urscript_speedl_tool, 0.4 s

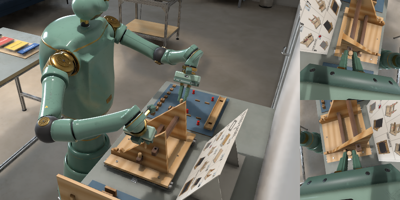R 1 815 914, 21 86 46, 91 1 -42, 14. L 167 806 1188, -21 86 -46, -91 1 42, 14. Base. Camera 1037, 1 56 83, 100 -2 0

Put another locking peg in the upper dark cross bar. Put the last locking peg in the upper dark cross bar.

speedl(in_tool([0.033, 0.063, 0.015, 0.00, 0.00, 0.00]), a=5) # right
rq_move(254) # right
speedl(in_tool([0.026, -0.001, 0.023, 0.00, 0.00, 0.00]), a=5) # left
rq_move(254) # left
set_base([0.000, 0.000, 0.000])
